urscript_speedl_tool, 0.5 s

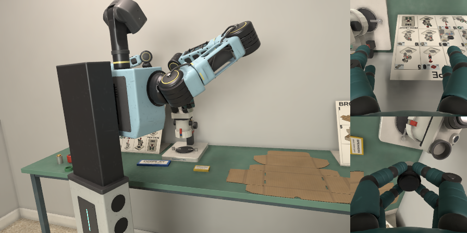R 53 183 1155, 19 87 46, -2 -46 89, 6, tips 20 -9 129, 19 13 129, -19 15 130, -19 -13 130. L -153 163 1384, 0 100 0, -94 0 34, 112, tips 18 66 131, 19 -66 131, -19 -66 132, -19 66 131. Base. Camera 1262, -1 20 98, 100 7 0

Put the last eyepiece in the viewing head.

speedl(in_tool([0.048, 0.090, 0.014, -0.16, -0.04, 0.10]), a=5) # right
rq_move(255) # right
set_thumb([0.000, 0.000, 0.000]) # right
set_index([0.000, 0.000, 0.000]) # right
set_middle([0.000, 0.000, 0.000]) # right
set_ring([0.000, 0.000, 0.000]) # right
speedl(in_tool([0.000, 0.001, 0.000, 0.00, 0.00, 0.00]), a=5) # left
rq_move(0) # left
set_thumb([0.000, 0.000, 0.000]) # left
set_index([0.000, 0.000, 0.000]) # left
set_middle([0.000, 0.000, 0.000]) # left
set_ring([0.000, 0.000, 0.000]) # left
set_base([0.000, 0.000, 0.000])
